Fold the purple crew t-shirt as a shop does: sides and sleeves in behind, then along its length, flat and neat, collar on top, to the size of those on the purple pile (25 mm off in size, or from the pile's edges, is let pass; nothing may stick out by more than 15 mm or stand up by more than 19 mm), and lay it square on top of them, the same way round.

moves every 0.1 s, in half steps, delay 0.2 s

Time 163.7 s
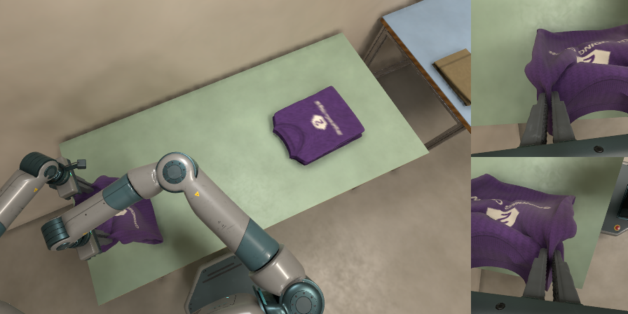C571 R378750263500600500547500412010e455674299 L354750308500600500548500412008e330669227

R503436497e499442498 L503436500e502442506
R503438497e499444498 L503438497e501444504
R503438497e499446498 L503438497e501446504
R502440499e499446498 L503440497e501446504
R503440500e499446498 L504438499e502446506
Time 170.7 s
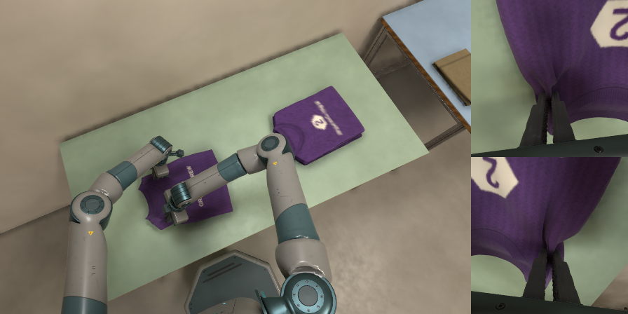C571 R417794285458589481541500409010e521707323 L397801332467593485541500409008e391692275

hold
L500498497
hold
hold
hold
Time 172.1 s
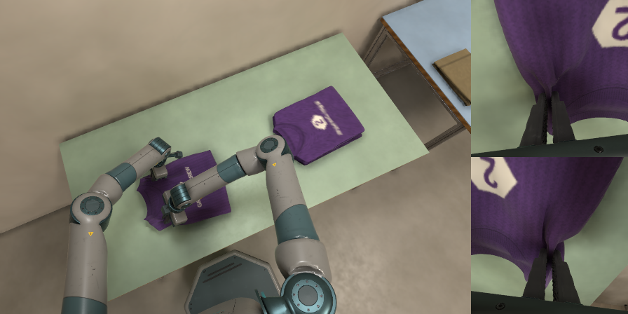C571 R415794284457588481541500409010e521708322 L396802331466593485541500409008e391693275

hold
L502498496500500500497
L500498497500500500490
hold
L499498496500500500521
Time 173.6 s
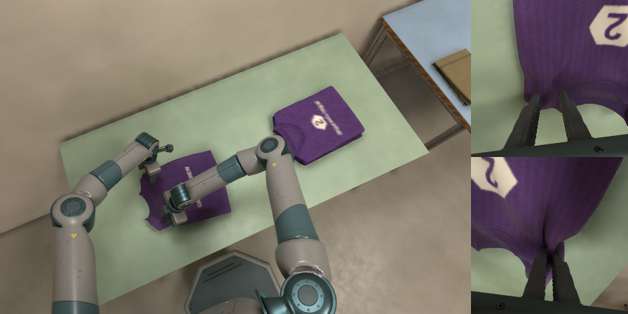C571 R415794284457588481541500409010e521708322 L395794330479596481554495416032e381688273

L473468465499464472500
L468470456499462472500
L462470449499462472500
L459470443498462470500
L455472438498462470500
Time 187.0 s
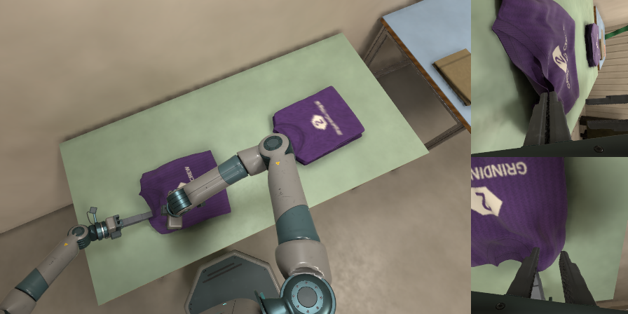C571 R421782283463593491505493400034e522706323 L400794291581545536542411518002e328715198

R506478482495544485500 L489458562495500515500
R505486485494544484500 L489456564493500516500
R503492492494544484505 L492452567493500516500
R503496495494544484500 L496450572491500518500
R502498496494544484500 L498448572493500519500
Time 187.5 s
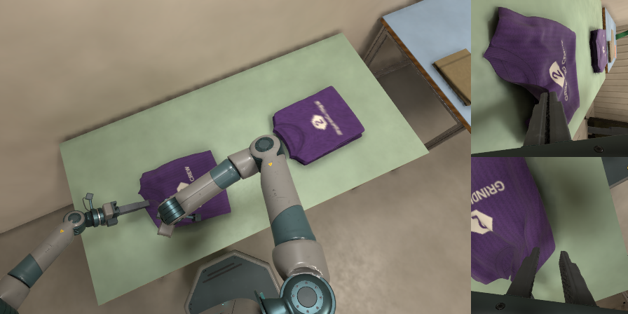C571 R422778280470595497478490403034e515707322 L397788300578552535547415521002e327707208

R502500496495544485500 L503448574493500519500
R502500499495544485506 L505448574493498519500
R502502499495542485500 L510448573493498519500
R501502502495542485500e465502490 L513450571493500519500
R500502500495540485500 L515452566491500518500
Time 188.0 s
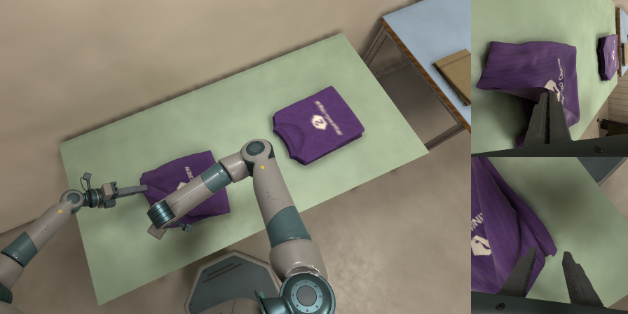C571 R422778279481598501447491416045e508710320 L396778316571563532558422526002e328695222

R501502502495540485500 L518454564493500516500
R501504502495538485500 L518456558495500515500
R500506503495538485507 L519460553496500514500
R500508503497536487500 L518464545496500511500
R498508504497536487500 L517470535496500511500
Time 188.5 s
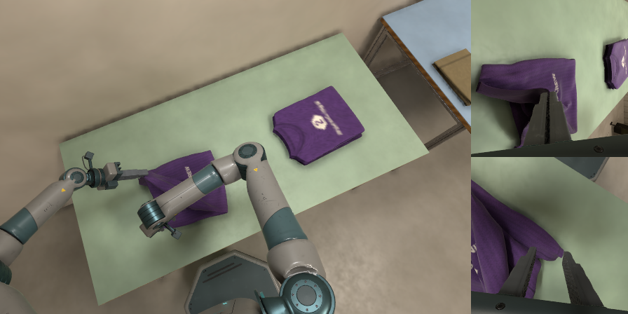C571 R422778279490600501427494431045e502711318 L399770328564571529565430529002e334683236

R500506503498528491500 L513478528
R501502502498518494500
R501500502
hold
hold
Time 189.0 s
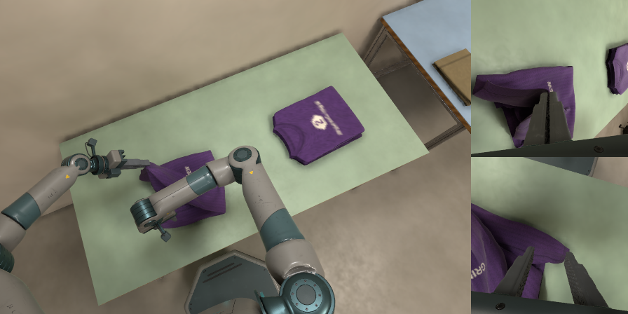C571 R421780280499600500413499450052e498713316 L401764336559576527570435531002e339677244

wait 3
R504498499
hold
R506498500
hold
R503498500
hold
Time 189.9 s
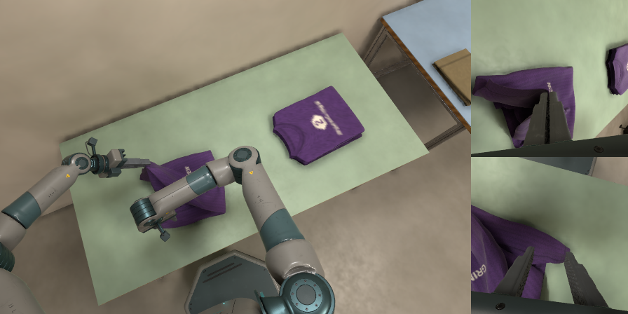C571 R421780280500600500412500452052e498713316 L401764337559576527570435531002e339677244

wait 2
R497502500500510500500
R493504501500522500507
R490508501500532500500
R488508502500536500503
R488510502500540500500
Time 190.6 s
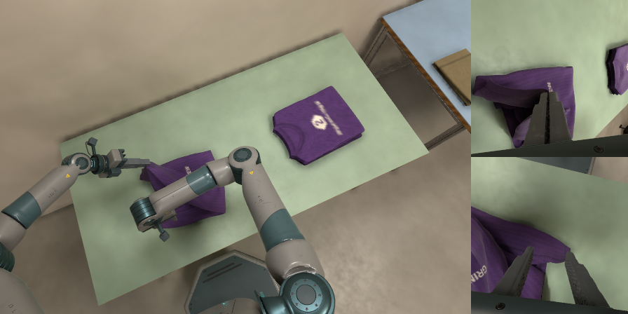C571 R421780281500600500411500454054e498713315 L401764337559576527570435531002e339677244

R486512502500542500505
R487516503500546500500
R487518503501548502504
R486520502501548502500
R486522502501550502505
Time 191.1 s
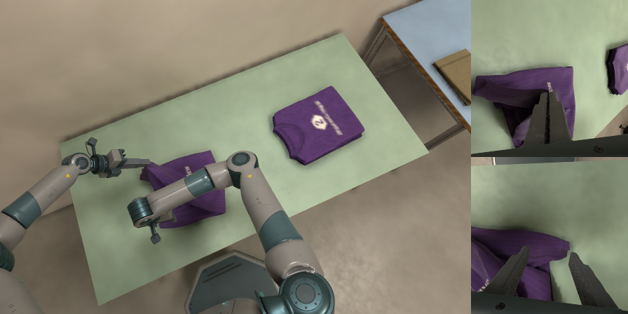C571 R418783281500600499402500480067e497717313 L401764336559576527570435531002e339677244

R486524502500550500500
R488526502500552500505
R491526502500554500500
R491528502500554500500
R493530501500554500500
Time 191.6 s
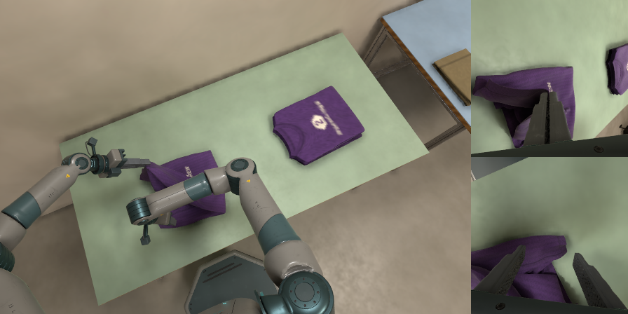C571 R415787282500600499401500514081e495722309 L401764336559576527570435531002e339677244

R493530501500552500507
R496532501501548502500
R497532500501540502500
R500534500501528502500
R500534500500518500500
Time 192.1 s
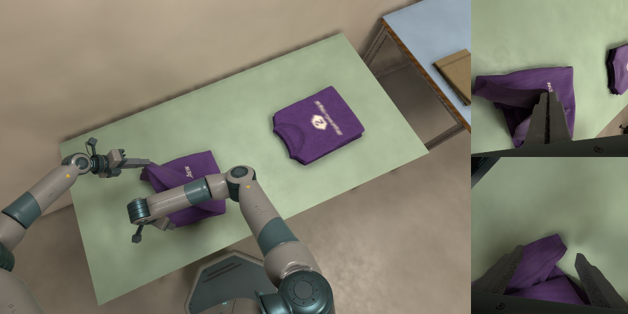C571 R413793282500600499412500547088e495729304 L401764336559576527570435531002e339677244

R500536500500512500500
R500536500500508500500
R500536500500508500500
R500536500501506502500
R502536499500506500500
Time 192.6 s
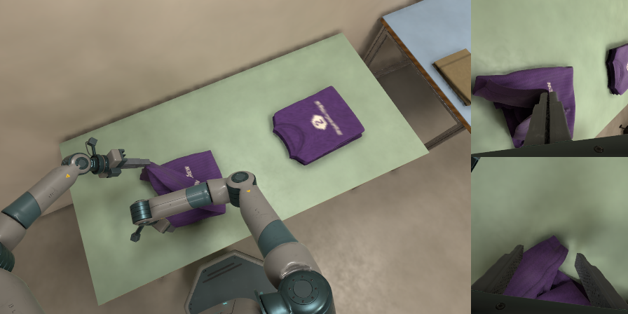C571 R412800282500600499420500559088e495733301 L401764336559576527570435531002e339677244

R502532499501506502500
R503522500
R503512500
hold
hold
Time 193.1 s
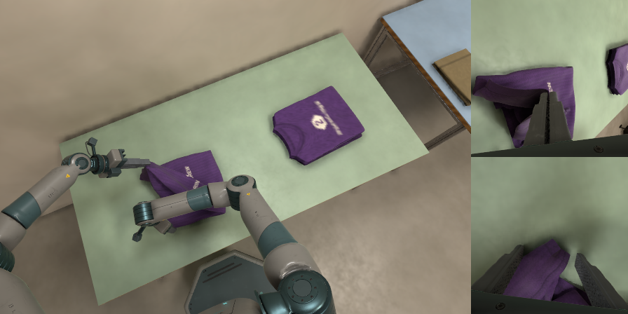C571 R412807283500600500422500563088e496736299 L401764336559576527570435531002e339677244

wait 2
R503498500500504500492
R504498502500510500484
R505498503500516500500
R507500505500518500490
R508500506500520500500
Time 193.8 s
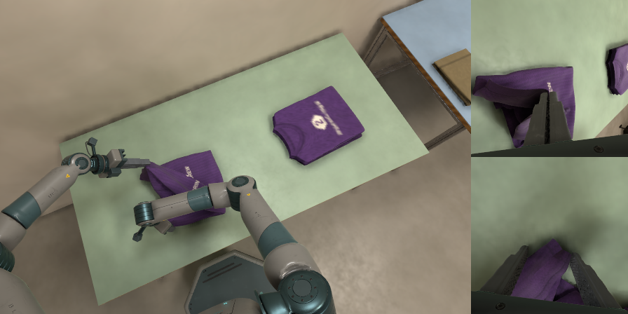C571 R412808283500600500423500564072e496736298 L401764336559576527570435531002e339677244

R508500506500520500490
R508498506500518500490
R508498506500516500500
hold
hold
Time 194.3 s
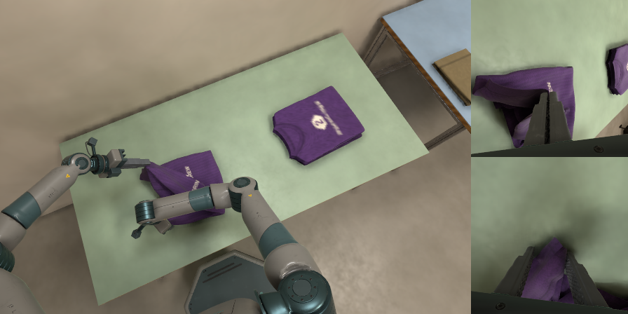C571 R413808284500600500432500573052e497737298 L401764336559576527570435531002e339677244

hold
R502498499501502502490
R502498499501502502490
R502500499501500502503
R502500499500500500500
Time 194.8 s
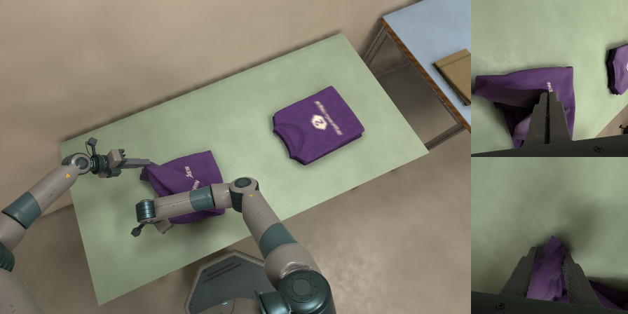C571 R414808285500600500436500577042e498738298 L401764336559576527570435531002e339677244

hold
hold
hold
R503498500500500500490
hold
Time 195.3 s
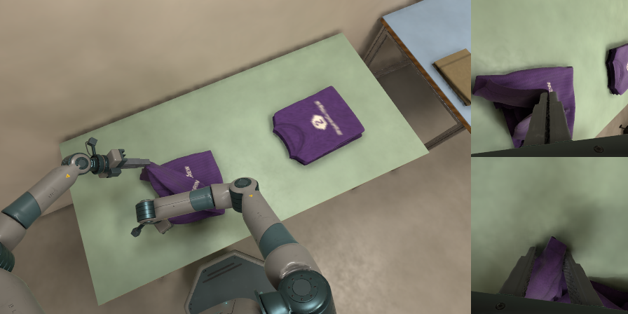C571 R414808285500600500436500577045e498738297 L401764336559576527570435531002e339677244

hold
hold
R502498499501500502490
R502498499501500502490
hold
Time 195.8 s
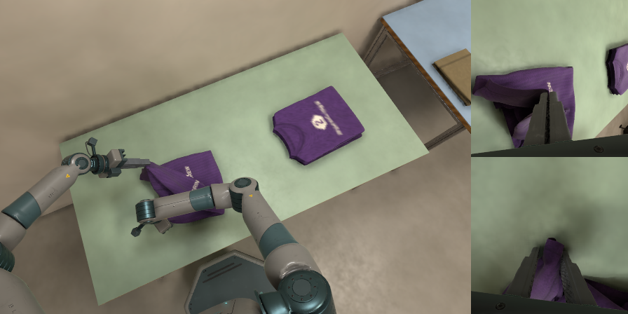C571 R414808285500600500436500577025e498738297 L401764336559576527570435531002e339677244

hold
R503500497500500500490
R503500497500500500490
R502500499500500500492
R503498500500500500492
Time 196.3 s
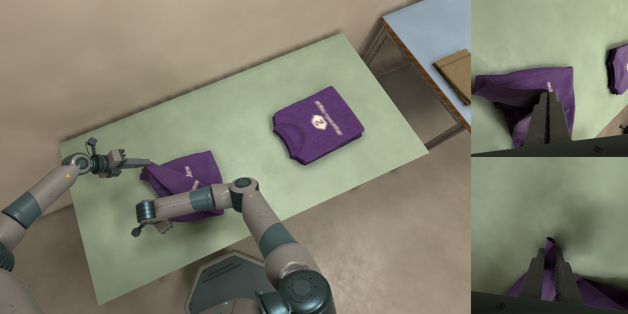C571 R414808285500600500436500577016e498738297 L401764336559576527570435531002e339677244

hold
hold
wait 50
R503480497500492500500 L498484494
R505460496500484500500 L494472492
R506442495500476500500 L488460489e491472492
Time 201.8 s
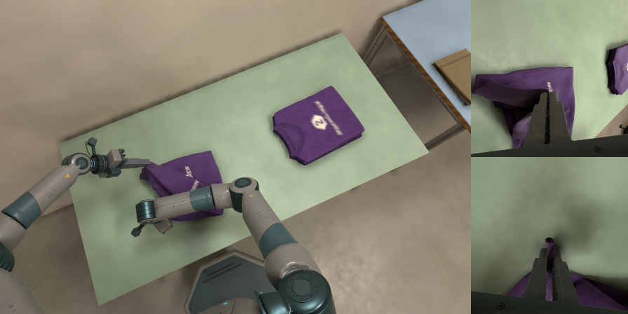C571 R414808285500600500436500577008e498738297 L401764336559576527570435531002e339677244

R509432495500474500500 L485456489
R510428494500472500500 L484454487
R510424497500470500500 L483454486
R513422500500468500500e498454538 L481450484
R514420501500466500500 L480450486
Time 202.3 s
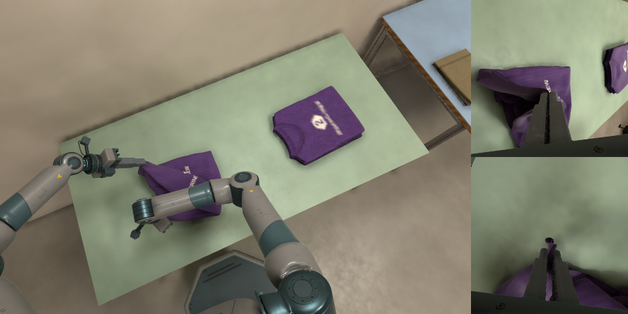C571 R415798284500600500426500568008e498733301 L399758335559576527570435531002e336672242

R517416501500466500500 L479448484
R520414502500464500500 L479446484
R521412503499462498500e501440541 L477446483
R522410505499460498500e500420550 L477444483
R522408507499460498500e502412551 L476444481497500500500
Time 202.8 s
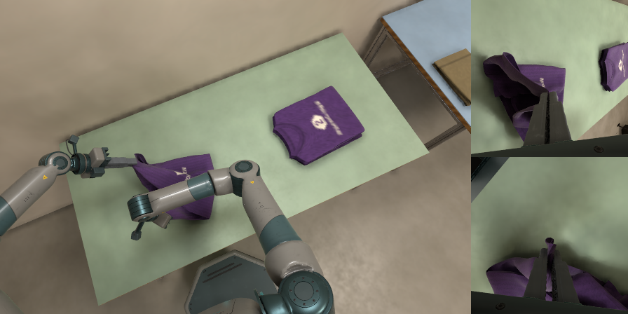C571 R417781284499600501412499547008e498725308 L394748332559576527570435531002e333666237

R525408508500458500500e506400553 L475444480
R526406506500458500500e509398550 L473442478
R528404508500456500500e510400546 L472442476
R532402510499456498500 L471440478
R534400513499454498500e518404537 L469442476
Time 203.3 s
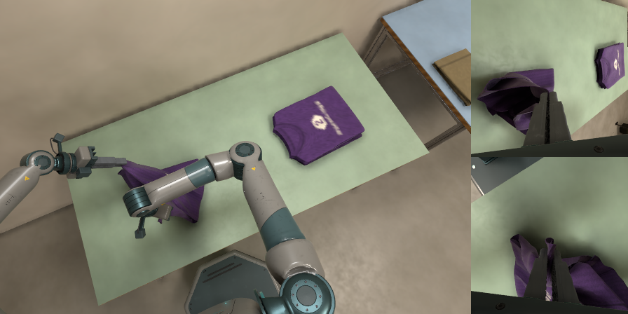C571 R421764286499600500402499522008e499708318 L389738329559576526570435531002e330661232

R540396516499452498500e527392538 L468440478
R548394522500450500500e540390537 L467440473
R557392527500450500500e547404531 L464436473
R564390532500448500500 L464436470
R572388538500448500500e575406526 L461434470
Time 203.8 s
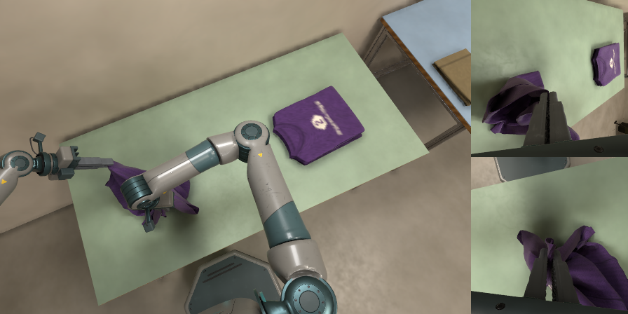C571 R428745289499600500400499490008e503689326 L382726324559576526570436531002e326655226

R579388543500446500500e585394522 L460436468
R584390546499446498500e592400519 L460436468
R587392547499446498500 L461438467
R588394548499446498500e599418505 L463442469
R584400549500448500500e595414498 L465444472
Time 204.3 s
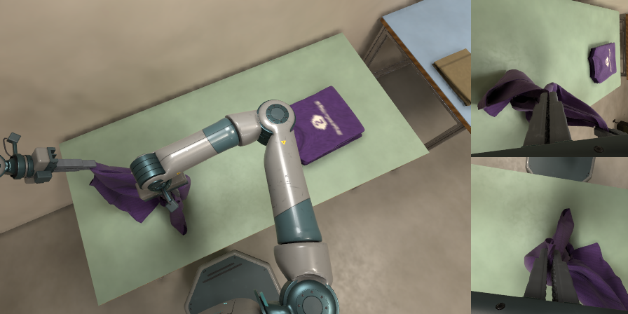C571 R442724297499600500410499456008e517670331 L374715319559576526570435531002e323649218

R564428538502462499500e573430496 L476460478
R538458520e543464498
Re514484498
hold
hold
